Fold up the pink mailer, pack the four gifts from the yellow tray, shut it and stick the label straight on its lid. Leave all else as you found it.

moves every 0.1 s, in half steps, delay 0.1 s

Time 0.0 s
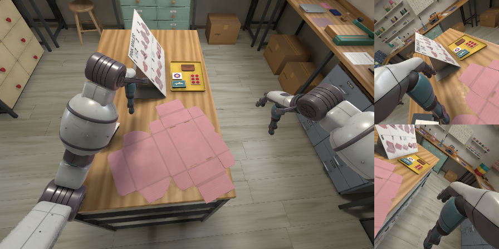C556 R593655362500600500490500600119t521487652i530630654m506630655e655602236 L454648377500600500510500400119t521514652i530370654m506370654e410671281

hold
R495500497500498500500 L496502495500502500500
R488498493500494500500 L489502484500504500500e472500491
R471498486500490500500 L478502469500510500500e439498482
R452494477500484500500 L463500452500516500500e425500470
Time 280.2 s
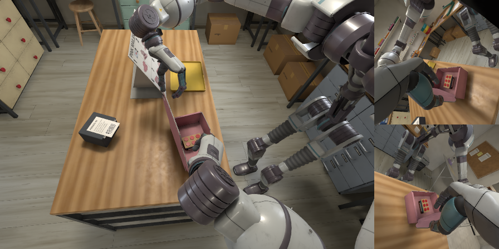C556 R492639378491593464590492456039t522527653i530587655m506587654e540585493 L516639306471592525455510411037t522471653i530413655m506413654e608633225

R484534476497490503500 L478532518e479506515
R499542477499496502500 L488540519
R508538481 L495538517
R507526490 L497528511
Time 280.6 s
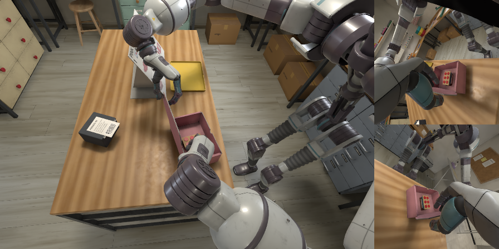C556 R489646374492592462593493463038t522529653i530587655m506587654e535587487 L511646310469592525449507414037t522471653i530413655m506413654e602635229

R503512497
hold
R500500500 L500500500
hold
hold
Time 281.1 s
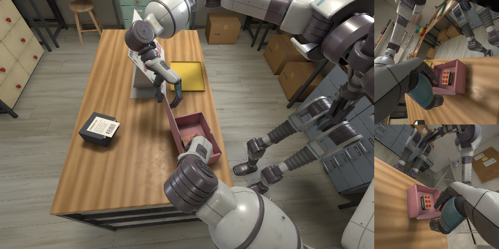C556 R489648373491592462593493463038t522529653i530587655m506587654e535588487 L511648311469592525450506414037t522471653i530413655m506413654e602636230

R503502497502512501500 L501500504498488499500
R506502493502526501500 L502502509498476499500
R509502492501534502500 L502502513498468499500
R509500492501532502500 L502500513498468501500
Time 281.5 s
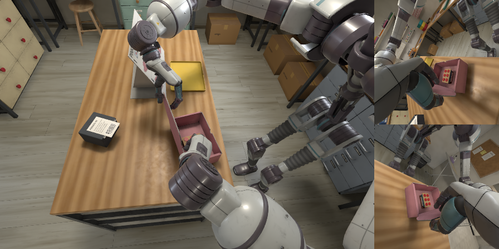C556 R490649372487592464588494452038t522529653i530587655m506587654e536588488 L511649312467592520459506409038t522471653i530413655m506413654e604637229

R508500494502530501500 L503498511498470499500
R507498496502526501500 L504500507498474499500
R507500498502526501500 L504500507499476498500
R509500498502524501500 L506500508499476498500t500499500
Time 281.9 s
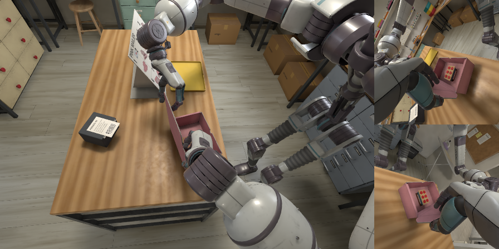C556 R491649371479593469577496436039t521528653i530587655m506587654e540587493 L511649313465593512478504403039t521472653i530413655m506412654e607637227

R509500498502526499500 L507500506499474498500
R509500498504524499500 L507500506497474497500
R509500498505524497500t501502500 L505500506497476497500
R507498496503524497500 L505500506499476498500t501498500
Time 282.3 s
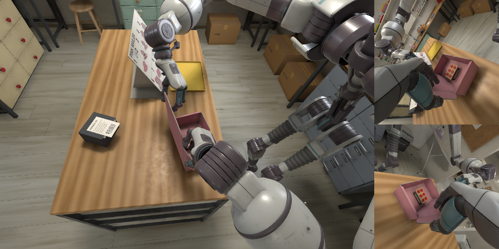C556 R493649371475594476565498424039t520528653i530587655m506588654e542585496 L513649314466594504495502400040t520473653i530413655m506412654e610637225

R506498495503526497500 L502500507499476496500
R506498495504524499500 L502500507499476496500t502497500e501492496
R507498496504524499500t502502500 L503498509497476495500m499501500
R510498495503524497500 L503498509497476495500t503497500
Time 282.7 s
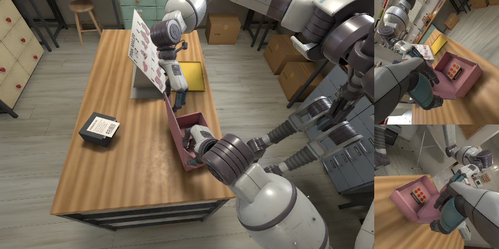C556 R494648371474595483552499414039t520528653i530587655m506588654e544583498 L513648315468595498511501401039t520472653i530413655m506412654e610637225

R508498494503524497500t503503499e503482503 L502500513499476496500m499502500
R508498494503522497500 L501498511499478496500
R506498495503514497500 L500498506501484496500m500500501
R503500497501506498500
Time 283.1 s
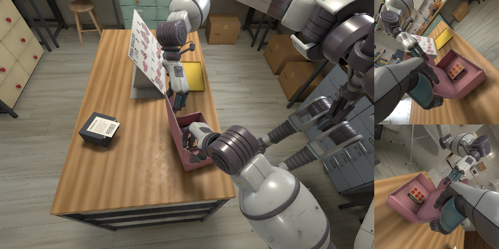C556 R496648370474596489538500407037t521529653i530587655m506586654e544580499 L514648317473596492526500403037t521472653i530413655m505414654e609636225

R498500499500502500500m499501501 L499500502500498500500t503497499
hold
R500498500t503502500 Lm500498500
Rm500502501 Lt503498500
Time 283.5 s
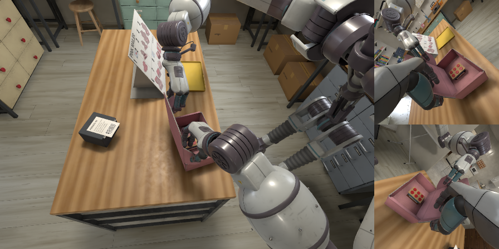C556 R496648370474596490537500407037t521529653i530587655m506586654e544580499 L514648317473596492528500404037t521471653i530413655m506415655e609636225

R503498497501506498500 L501500502501494498500m500497501
R504498493503516497500 L502500509499484496500
R508498488504524495500 L500500513500476494500m499497501
R510498488504528493500 L499498516500474492500
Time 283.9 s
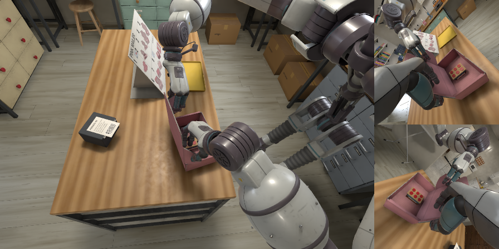C556 R496648369475597493530501405038t521528653i530587655m506586655e544579498 L514648318476597490534499406038t522472653i530413655m506413655e608636226

R510500488504526493500m499503501 L499498516502474492500
R510498486504524493500t502503500m499503500 L499500518502476492500
R511498484502520494500 L499500518502480494500m500497500
R511500484501516496500 L499500518501484496500
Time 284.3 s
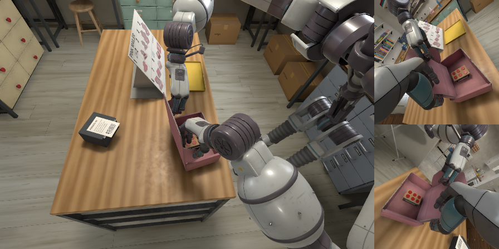C556 R498648367479598499514502401038t521529653i530587655m505587655e543577497 L514648321483598488549498413038t522472653i530413655m505413655e606637228

R511500484501510496500m500503500 L499500518501488496500
R509500484501508498500e491488487 L499500518t502497500m500499500
R507500483 L497500518501496498500
R507500483500502500500 L495500517
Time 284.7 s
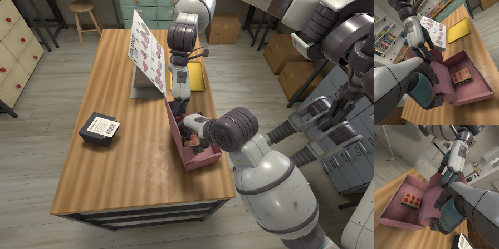C556 R500648364481598501507502400038t522529653i530587655m506588654e541575495 L514648324486598488555497416039t522472653i530413655m506411655e603637230

R508502488m500500501 L496500513m500501500
hold
Rm500499500 Lt501496499m500501500
Rm500498499
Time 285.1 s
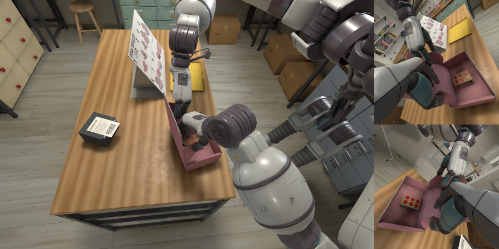C556 R501648362481598501507502400039t522529653i530587655m506589655e540575493 L514648326486598488555497417039t522472654i530413655m506412654e601637232

hold
Rm500499500 L499500502t500497499
R500502500500498500500t501502500 L500500500500502500500
R500500506499490504500 L504498495499510504500m500501500
R497500516498482508500 L508498486498518508500
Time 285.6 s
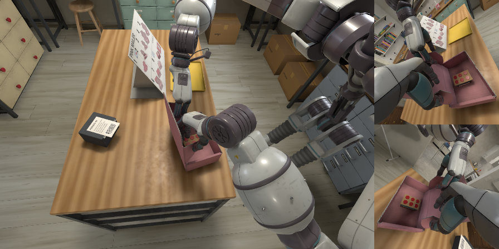C556 R501648362481598501507502400038t522529653i530587655m506587655e540575494 L514648326486598488555497417038t522471653i530413655m506413654e601637232

R493500523498478508500t500502500 L508498479497522510500
R491502524496478507500 L509500476498522508500t500498500m500499500
R487502523496476507500 L504500474498524508500m500499500
R487504523496474507500t499501500 L502502471500526508500t499499500
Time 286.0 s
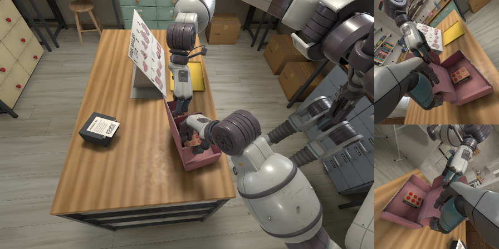C556 R500648366476597496520501402037t523529654i530587655m506587655e543577497 L515648323479597488543499410036t522470653i530413655m506413654e605637228

R491500516498480506500 L502498480501518504500
R498502512500492500500 L505496489504504499500t499500500
R505498512501498498500 L509486492508492494500
R507500517501500496500 L513478485512486493500t500501501
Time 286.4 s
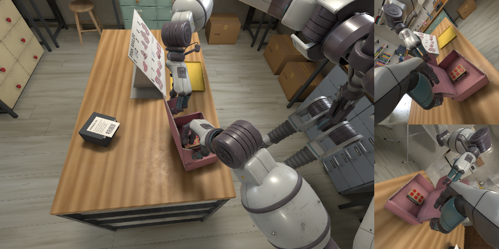C556 R498648369474596491533500406037t522530654i530587655m506587655e545579499 L515647319474596492532501405036t521470653i530413655m506412654e609636225

R513500520499500496500t500499500 L517468478516480490500
R515500521499500496500 L520466475520476487500t500501500
R515502521499500496500 L514468473523474486500
R516504517500500494500 L506476475525472487500
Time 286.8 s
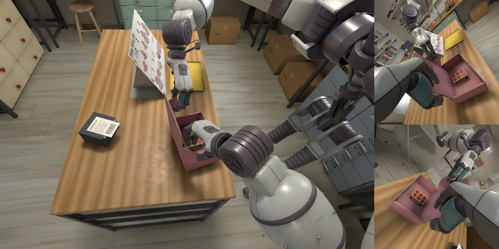C556 R500648373476597491533499406037t521529654i530587655m506587655e548580502 L519642316481598499544508411037t521471654i530413655m506412654e614635222

R517508513500500492500 L499480475525472487500
R519510512501500490500e507498506 L497482476525472487500
R521512513501498490500 L497482476525472487500
R522514511499498489500 L497484476525472487500
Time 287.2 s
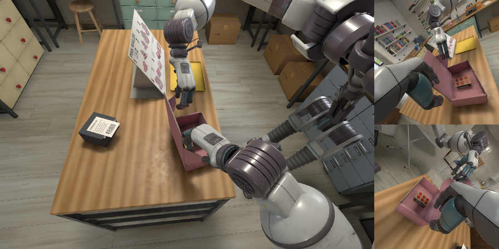C556 R504649376481598491533498406038t521529654i530587655m506587655e550581505 L520637311489598514562517423038t521471653i530413655m506412654e620636220

R524516509499500489500 L495484475525472487500
R525516506500500487500 L494484477523472486500
R524514505502498488500 L496484480523472486500
R520516504501498490500 L495486482525472487500
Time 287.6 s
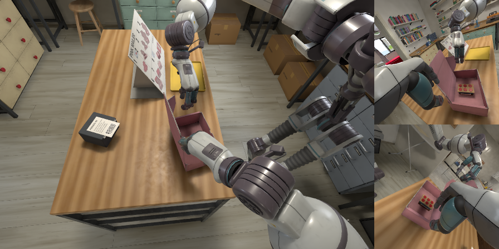C556 R509652378488599490533495406038t521529654i530587655m506587655e551582506 L519634307494596529577522440038t521471653i530413655m506412654e625637218

R518520503499500489500 L494486486525472487500e524502490
R518522501499500489500 L490486491525472487500
R516522501501500490500 L490486493525472487500
R515520500500500494500 L488488492525472487500
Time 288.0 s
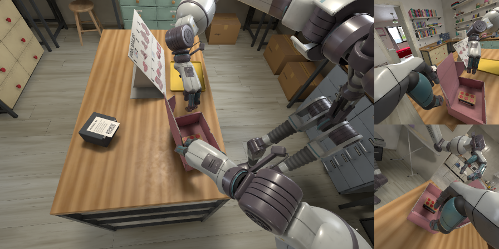C556 R513656379496599490533492406038t521529654i530587655m506587655e551584506 L518630305497590544589523460038t521471653i530413655m506412654e630638216

R515524500500500494500 L490488493522472488500
R513528500 L490490493522472488500
R510530501499500496500 L491488495525472487500
R508528500499500496500e495504494 L489490497525472487500
